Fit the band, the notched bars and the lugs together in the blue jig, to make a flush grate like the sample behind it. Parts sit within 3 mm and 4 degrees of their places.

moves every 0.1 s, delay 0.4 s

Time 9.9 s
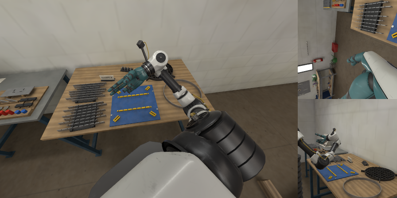C554 R475570318454466418431572509096t515488623i523606624m506606625r490540566l479539560e564612311 E462552

R519484542455500500500
R521489545454499500500
R522495549453498501500
R524501552453497501500
R525507555452497502500
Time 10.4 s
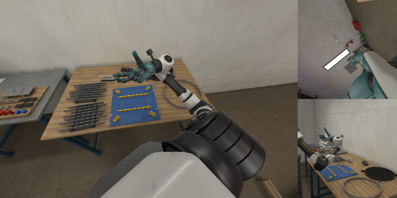C554 R483558334451424458432564464096t515488623i523606624m506606625r490540566l479539560e572611307 E462552

R527514556452496503500
R529521556452496505500
R530527554452496506500
R532533553452495508500
R533538550452495509500
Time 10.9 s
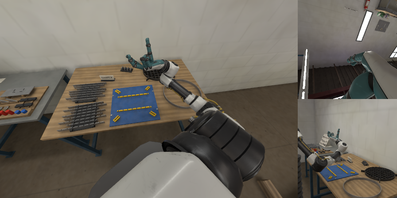C554 R495558362452416524434516427096t515488623i523606624m506606625r490540566l479539560e579609303 E462552

R534543545453496511500
R536548540453496513500
R537552536454497515500
R538554531455497517500
R538555525456498519500
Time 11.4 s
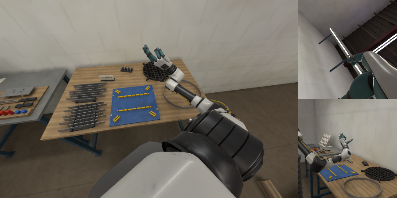C554 R512575391455454577443449436096t515488623i523606624m506606625r490540566l479539560e586606300 E462552

R539557520456500521500
R538557515458502520500
R532557513461504516500
R516549513469505503500
R497537512478503489500
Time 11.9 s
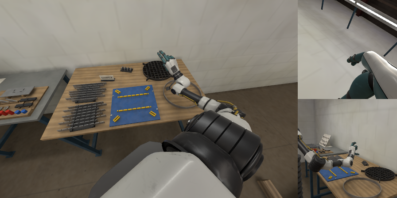C554 R531605408454509588468405493096t515488623i523606624m506606625r490540566l479539560e592602297 E462552

R484526510485499480500
R479521505488495478500
R479517501489491479500
R481514497490489481500
R484512495490489482500
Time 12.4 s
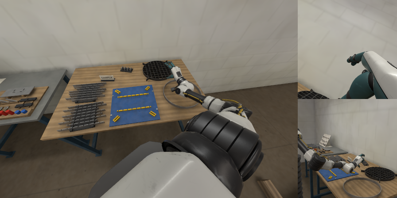C554 R539632415460553574474415546096t515488623i523606624m506606625r490540566l479539560e593599299 E462552

R486510492490488484500
R488507490490487485500
R489504488491486486500
R491503487492486486500
R493502486492486487500
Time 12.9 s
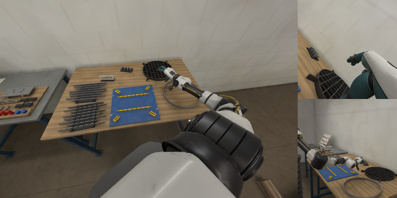C554 R532641415469575558444436552096t515488623i523606624m506606625r490540566l479539560e590599303 E462552

R495501486493485488500
R496500485493485489500
R497498484493485489500
R499496483493485490500
R500495483494485491500
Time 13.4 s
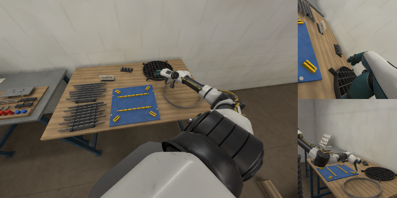C554 R528645408477589540419459543096t515488623i523606624m506606625r490540566l479539560e588595307 E462552

R502494483494485492500
R503494484494486492500
R504493484495486493500
R503492484495486494500
R504491484495487494500
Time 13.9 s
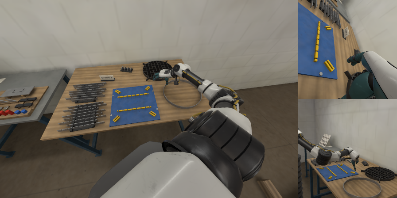C554 R528645400484596525405478523096t515488623i523606624m506606625r490540566l479539560e587593311 E462552

R505491485496487494500
R506491485496487495500
R506490486496488496500
R506490487496489496500
R506491488497490496500
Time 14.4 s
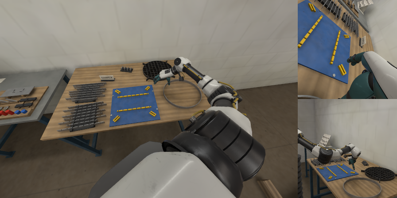C554 R531642392491599514400491501096t515488623i523606624m506606625r490540566l479539560e586591313 E462552

R506491489497490497500
R506491489497491497500
R505491490497492498500
R504492491498492498500
R504493492498493498500
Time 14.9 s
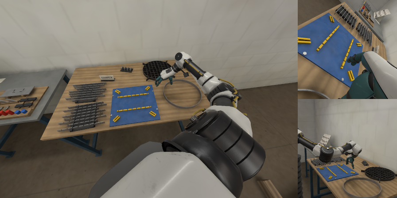C554 R534638386496600507402497482096t515488623i523606624m506606625r490540566l479539560e585589315 E462552

R504493493498494498500
R504494494498495499500
R503495494498496499500
R502495495499497499500
R501496496500497499500
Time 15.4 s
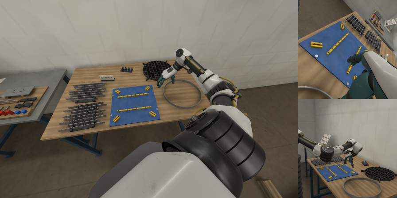C554 R537635382499600502405499469096t515488623i523606624m506606625r490540566l479539560e584588316 E462552

R501497497
hold
R499498498499500500500
hold
R499498499
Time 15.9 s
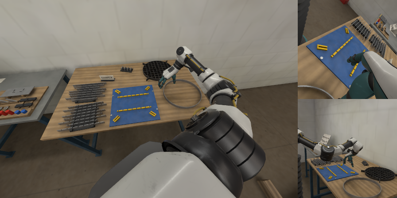C554 R539633380500600501407500463096t515488623i523606624m506606625r490540566l479539560e584587317 E462552

hold
R500499499t500505501i500492501m500494500
R500504499t500512501i500485501m500488500
R500511499t500513501i501486500m500488500
R500521500t500513500i501489500m500488500
